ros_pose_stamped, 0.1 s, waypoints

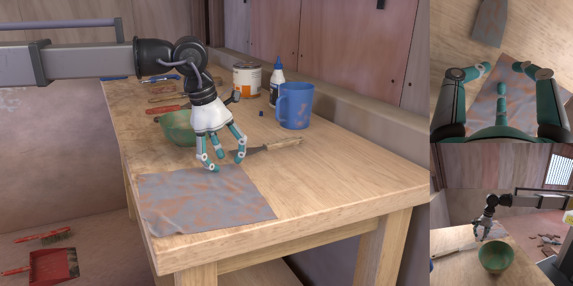R 835 -190 24, 27 -2 -96, -8 -100 0, 44, tips 0 -30 147, 25 15 147, -26 15 147. Camera 575 -876 378, 30 87 -39, 94 -34 -3
pose: {position: {x: 0.8354, y: -0.1897, z: 0.0240}, orientation: {x: 0.990, y: -0.039, z: 0.136, w: 0.007}}
gripper: {position: 0.0439}
thumb: {thumb_x: 0.0000, thumb_y: -0.0300, thumb_z: 0.1466}
index: {index_x: 0.0255, index_y: 0.0155, index_z: 0.1471}
middle: {middle_x: -0.0261, middle_y: 0.0150, middle_z: 0.1466}

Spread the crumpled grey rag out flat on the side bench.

pose: {position: {x: 0.8366, y: -0.1923, z: 0.0160}, orientation: {x: 0.998, y: -0.048, z: 0.033, w: -0.025}}
gripper: {position: 0.0448}
thumb: {thumb_x: 0.0000, thumb_y: -0.0302, thumb_z: 0.1467}
index: {index_x: 0.0252, index_y: 0.0164, index_z: 0.1470}
middle: {middle_x: -0.0258, middle_y: 0.0149, middle_z: 0.1465}
